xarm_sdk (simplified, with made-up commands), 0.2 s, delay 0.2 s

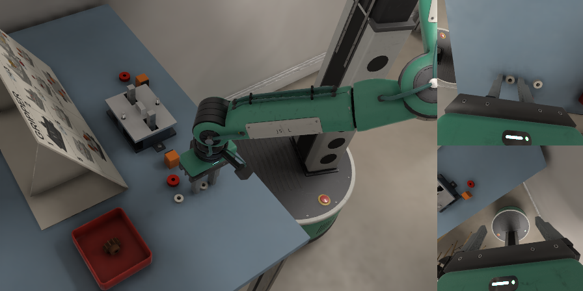R 495 -80 217, 0 0 -100, 0 -100 0, 110. L 483 420 15, 0 1 -100, 93 37 0, 33. Base. Camera 692 951 889, -24 -57 -79, -96 24 12
right.set_servo_cartesian([494.8, -80.0, 217.0, 179.9, 0.0, 0.0])
right.set_gripper_position(850)
left.set_servo_cartesian([482.6, 420.4, 15.2, 179.9, -0.5, 111.5])
left.set_gripper_position(259)
base.move(0.0, 0.0, 0.0)

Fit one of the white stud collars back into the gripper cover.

right.set_servo_cartesian([494.8, -80.2, 216.9, 180.0, 0.0, 0.0])
left.set_servo_cartesian([482.7, 420.2, 14.8, 179.8, -0.6, 111.7])
left.set_gripper_position(4)
